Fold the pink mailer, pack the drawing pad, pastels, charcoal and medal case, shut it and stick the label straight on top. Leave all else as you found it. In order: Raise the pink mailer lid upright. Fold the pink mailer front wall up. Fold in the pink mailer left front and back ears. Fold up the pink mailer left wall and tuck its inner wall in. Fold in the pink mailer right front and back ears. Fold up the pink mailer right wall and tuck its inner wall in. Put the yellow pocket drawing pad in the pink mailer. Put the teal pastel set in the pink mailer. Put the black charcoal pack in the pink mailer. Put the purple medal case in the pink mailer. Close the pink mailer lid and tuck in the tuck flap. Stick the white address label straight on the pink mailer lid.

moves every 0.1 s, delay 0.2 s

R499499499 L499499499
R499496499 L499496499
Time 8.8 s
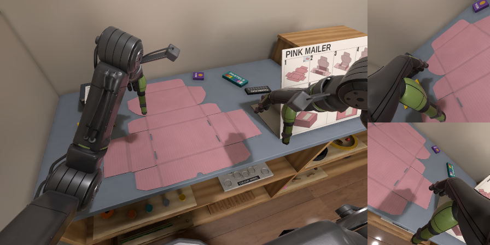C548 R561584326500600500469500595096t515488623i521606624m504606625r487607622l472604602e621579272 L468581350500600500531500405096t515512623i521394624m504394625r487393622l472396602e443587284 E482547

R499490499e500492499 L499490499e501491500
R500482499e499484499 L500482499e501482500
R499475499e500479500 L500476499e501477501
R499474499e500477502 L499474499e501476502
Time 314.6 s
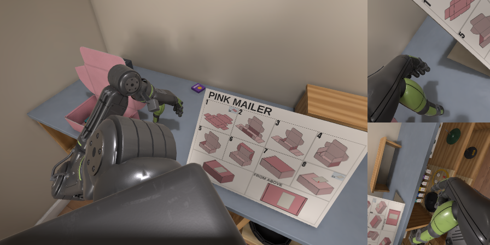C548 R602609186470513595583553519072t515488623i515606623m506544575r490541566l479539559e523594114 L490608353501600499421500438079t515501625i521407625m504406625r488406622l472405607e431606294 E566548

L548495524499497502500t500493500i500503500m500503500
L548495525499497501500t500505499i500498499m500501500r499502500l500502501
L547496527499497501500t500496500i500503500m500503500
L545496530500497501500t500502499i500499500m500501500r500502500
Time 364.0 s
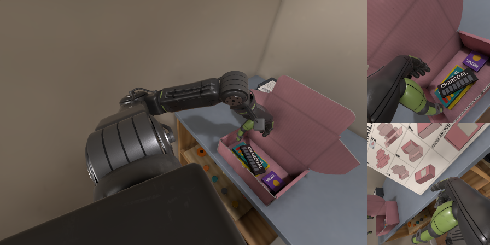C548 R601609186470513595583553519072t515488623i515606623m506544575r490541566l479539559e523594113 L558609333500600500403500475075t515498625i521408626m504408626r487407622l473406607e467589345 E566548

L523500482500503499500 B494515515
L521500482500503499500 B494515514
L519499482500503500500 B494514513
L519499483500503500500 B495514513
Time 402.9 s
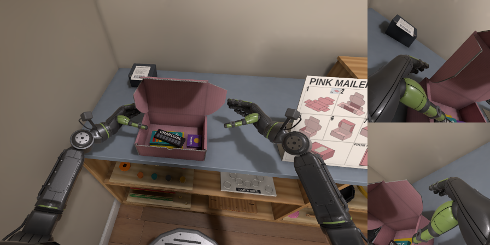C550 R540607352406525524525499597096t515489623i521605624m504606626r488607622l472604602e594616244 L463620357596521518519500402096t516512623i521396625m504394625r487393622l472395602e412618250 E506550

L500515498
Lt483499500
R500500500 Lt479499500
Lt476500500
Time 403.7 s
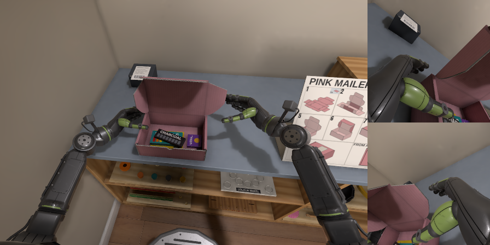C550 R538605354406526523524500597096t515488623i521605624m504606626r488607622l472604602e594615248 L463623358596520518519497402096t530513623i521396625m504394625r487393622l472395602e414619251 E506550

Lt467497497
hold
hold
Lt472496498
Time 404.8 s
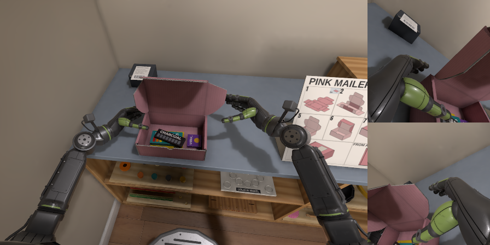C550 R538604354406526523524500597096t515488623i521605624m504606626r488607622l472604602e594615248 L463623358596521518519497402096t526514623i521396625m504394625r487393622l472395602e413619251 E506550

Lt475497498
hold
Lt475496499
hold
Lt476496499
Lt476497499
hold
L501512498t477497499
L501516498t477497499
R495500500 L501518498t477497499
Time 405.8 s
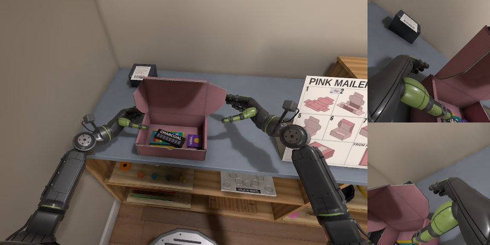C550 R538604354406526523524500597096t515488623i521605624m504606626r488607622l472604602e594615248 L463623358596521518519497402096t528513623i521396625m504394625r487393622l472395602e413619251 E506550

R485500498
R481499491
R488498478
R495499470 Lt472496500
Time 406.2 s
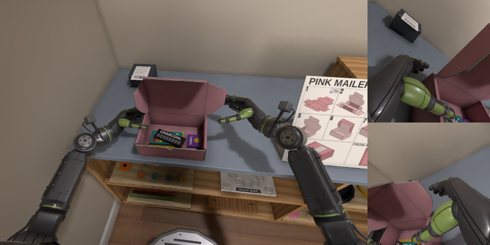C550 R534604353406526523524500597096t515488623i521605624m504606626r488607622l472604602e592616248 L463625358596520518519497402096t534514622i521396625m504394625r487393622l472395602e414619251 E506550

R494500470 Lt474496500
R488501474 Lt474496500
R482500480 Lt477497500
R478499486 Lt480497501
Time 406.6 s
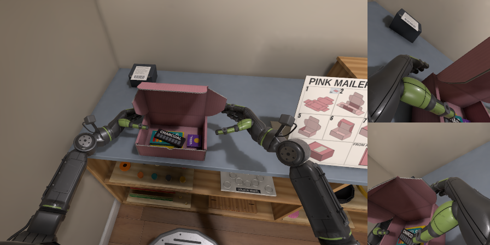C550 R531604340406526523524500597096t515488623i521607624m504606626r488607622l472604602e592618239 L463625358596521518519497402096t534513622i521396625m504394625r487393622l472395602e414619251 E506550

R474498492i500498501m500499500 Lt480497501
R471498498 Lt478497501
R471498505i500497501 Lt476497501
R472498511
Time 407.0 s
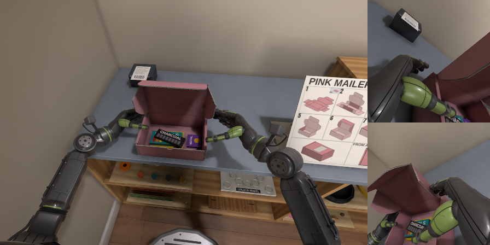C550 R522604334406526524524500597096t515488623i521607624m504607625r488607622l472604602e586622233 L463625358596521518519497402096t536513622i521396625m504394625r487393622l472395602e414619251 E506550

R474499517i500497501 Lt481498500
R479500517 Lt479498500
R489500511i501498501 Lt477498500
R503500500
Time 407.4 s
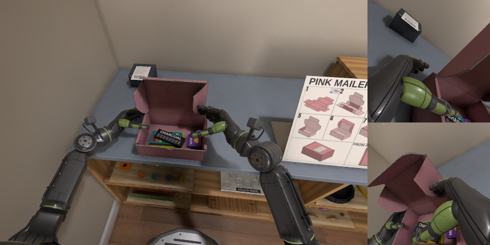C550 R511603339406525523524500597096t515488623i520605624m504606625r488607622l472604602e576625239 L463625358596521518519497402096t537511622i521396625m504394625r487393622l472395602e415619251 E506550

R521500487i500501500 Lt477496501
R536501483i500502499
R542501491m500502499
R536502499m500501500
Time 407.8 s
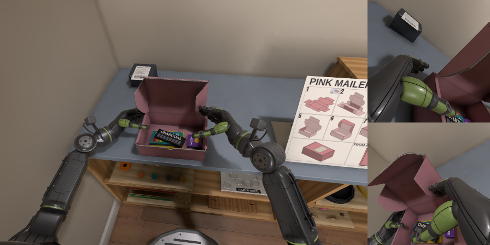C550 R515603336406526523524500597096t515488623i521604625m504606626r488607622l472604602e578624238 L463625358596521518519497402096t536512621i521396625m504394625r487393622l472395602e415620251 E506550

R519501502
Lt478497501
R499500502
hold
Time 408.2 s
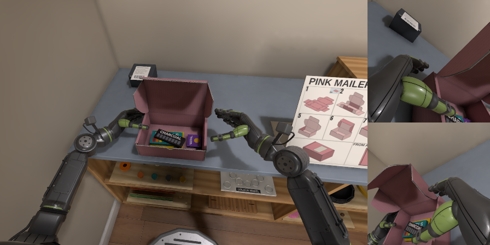C550 R527603335406526523524500597096t515488623i521602625m504607625r488607622l472604602e590620234 L463625358596521518519497402096t536511621i521396625m504394625r487393622l472395602e414620251 E506550

hold
hold
R500501503
R500502503
hold
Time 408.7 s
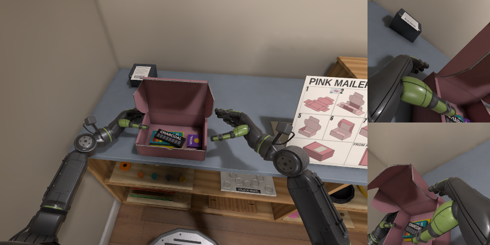C550 R527603335406526523524500597096t515488623i521602625m504607625r488607622l472604602e590620234 L463625358596521518519497402096t536512621i521396625m504394625r487393622l472395602e415620251 E506550

hold
R500500501
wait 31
R511496506500493496500t500506502i500497500m500495500r500495500l500497502e520489513 L501489498
R523491510499486493500t500510501i500491500m500489500r500489500l501492504 L499471498
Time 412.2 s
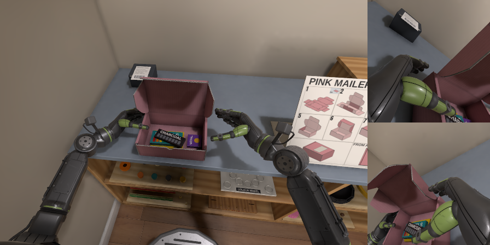C550 R527604335406526523524500597096t515488623i521603625m504607625r488607622l472604602e590620234 L463625358596521518519497402096t536512621i521396625m504394625r487393622l472395602e415620251 E506550

R529487511499484492500m500489500r500489500l501491504 L490472500503501500500t485498500
R525486512499484492500t500510500i500493499m500488500r500492500l501492504 L480481501t497501500
R510487520499484491500t500502501i500503500m500499500r500495500l500496502 L474483502t503504500
R496488530499484491500t500510501i500498500m500498500r500494500l500496502 L475479503501501500500t501499502i500502501m500504500r500505500l500503502
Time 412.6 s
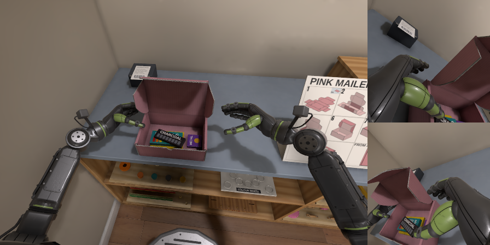C550 R537600338406535504504500600081t516498624i521593626m504595625r488595622l473596606e602611242 L460616357596522518518499402096t514508623i521396625m504394625r487393622l472395602e410617250 E506550

R488489535499484491500t500507500i500490500m500495500l500492502 L485480505500507503500t500494502i499504501m500503500
R486489536499485490500t500508499i500491499m500488500r500490500l500491501 L496484507500513507500t499498501m500505500
R485489536499485490500t500507499i500491499m500488499r500489500l500495500 L501485508501516509500t500496500i500504500m500505500r500504500l500504502
R486489532499486491500t500501500i500500499m500499500r500494500l500498500 L503486508501517509500t500492500i500504500m500505500r500510500l501508504
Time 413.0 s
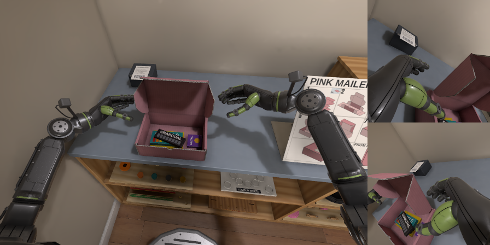C550 R535596350414547480479502598065t515508625i521586626m504589626r488589622l473587609e602602264 L452609359596524511511500401094t515507624i521399626m504397625r487398622l472398604e405613254 E506550

R491491518500491494500t500509500i500495500m500499500r500496500l500496500 L503485508500517509500t500495499m500505500r500504500
R498496505t500504500m500496500 L504484508500516509500t500493499i500508499m500511500r500507500l500505502
Rm500495500 L506483507501516509500t500495500i500503500m500503500r500504500
Rt500503499i500498500m500499500 L508483508501516509500t500482500i500509500m500506500r500507500l500504501
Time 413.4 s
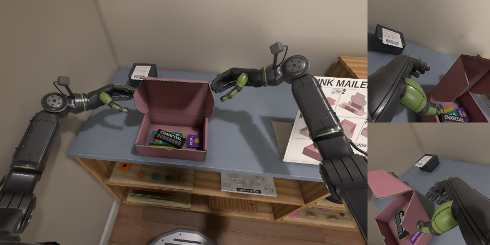C551 R531592360424555465463507593052t515515625i521581625m504582625r488579622l473581609e593589284 L453603362592537486485500401081t515500624i521404626m504404625r488405622l473406607e402605268 E506550

Rt500512498i500494499m500498499 L508484509500516509500t500494500i500504500m500505500l500508501
Rt499499500i500499500m500499500 L509484510500516509500t500497500i500510500m500511500r500509500l500509501
L510484510501516509500t500498500i500509500m500511500r500510500l500507500
Ri500503501 L510484508501515508500i500504500m500505500r500505500l500505500
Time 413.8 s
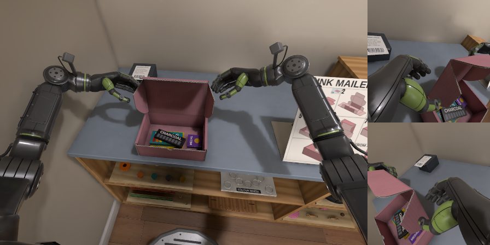C551 R531593361424556466463507593039t515523623i521575625m504578625r488578622l473580609e592589284 L455597365580549465461497408060t515488624i521413626m504413625r488412622l473414609e404594285 E506550

L507489504500509505500i500504500m500503500r500504500
hold
Lt500491499i500507499m500504500
Lt500497500i500502500m500501500
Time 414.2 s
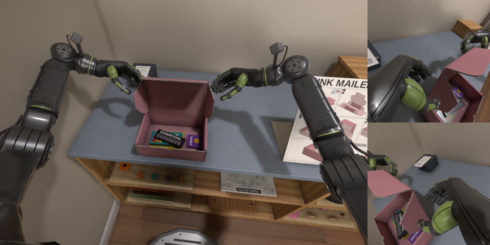C551 R531593360424556466463507593047t514516624i521578626m504578625r488578622l473580609e592589284 L458592368567556452446493416049t516486624i521421626m504421625r488421622l473420609e410583298 E506550

Lt500501500i500499500
hold
R501499498 L501498498
R501498496 L500497497
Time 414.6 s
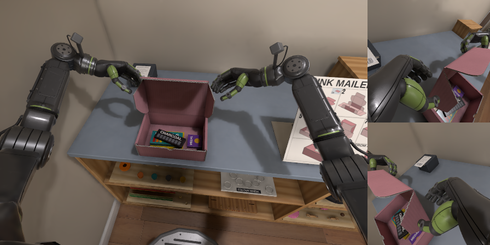C551 R531593360424556466464507593047t514516624i521578626m504578625r488578622l473580609e593589284 L458592368568556452446493416045t515483624i521424626m504423625r488422622l473420609e411583298 E506550

L500498497
R501498498
hold
hold
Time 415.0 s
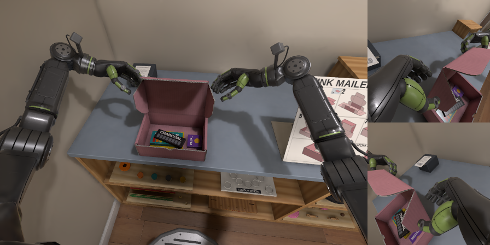C551 R531592360424556466463506593047t514516624i521578626m504578625r488578622l473580609e593589284 L458592367568556452446493416046t515484624i521423626m504423625r488422622l473420609e410583298 E506550

hold
Le506503502
Le512506503
Le514507504
Le515506504
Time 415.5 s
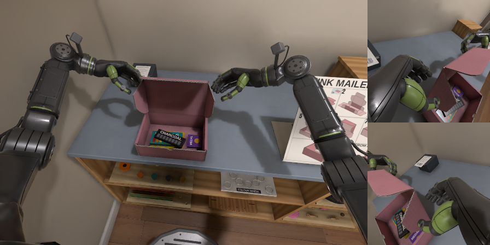C551 R531592360424556466464506593047t514516624i521578626m504578625r488578622l473580609e593589284 L458592367568556452446493416046t515484624i521423626m504423625r488422622l473420609e411584298 E506550

hold
Le506501502
hold
hold
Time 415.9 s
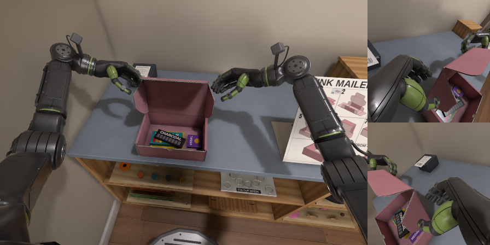C551 R531592360424556466463506593047t514516624i521578626m504578625r488578622l473580609e593589284 L458592367568556452446493416046t515484624i521423626m504423625r488422622l473420609e416587299 E506550

hold
R492499501497499500500 L505498497498499501500
R483499503495498500500 L511498495495498501500
R476499501 L519498494
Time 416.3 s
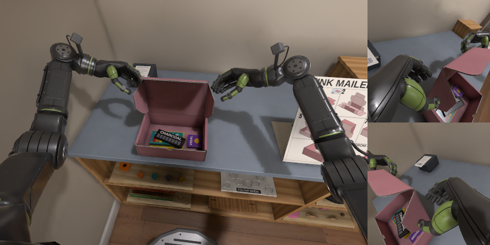C551 R531592360424555466463507593047t514516624i521578626m504578625r488578622l473580609e593589284 L458592367568556452447492416046t515484624i521423626m504423625r488422622l473420609e417587299 E506550

R474498496500500500500 L524498491500500500500
R483498489506500500500 L517498486506500499500
R494499484511500500500t501500500 L505499483511500498500
R499500481513500503500 L499500481512501495500
